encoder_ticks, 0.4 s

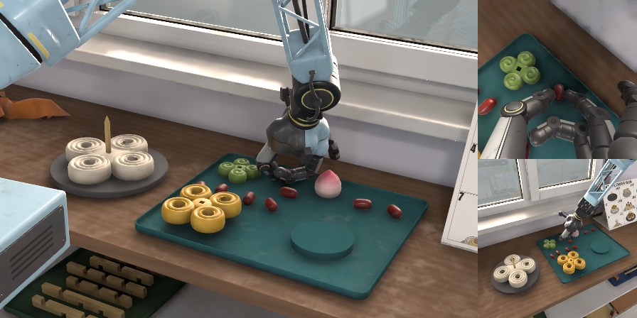R joints 35 55 15 96 42 21 -10, 813 -205 31, 41 28 -87, 56 -83 0, 14, tips 0 -16 176, 30 112 165, 0 21 181, -30 -25 119. Torso joints 522. Camera -548 -597 716, 85 31 -42, 35 -94 2
2444,2669,2220,3138,2527,2287,1933,14,0,-16,176,30,112,165,0,21,181,-30,-25,119,522

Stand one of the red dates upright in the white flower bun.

2441,2662,2217,3139,2526,2291,1939,0,0,-12,176,30,114,164,0,17,180,-30,-25,119,522
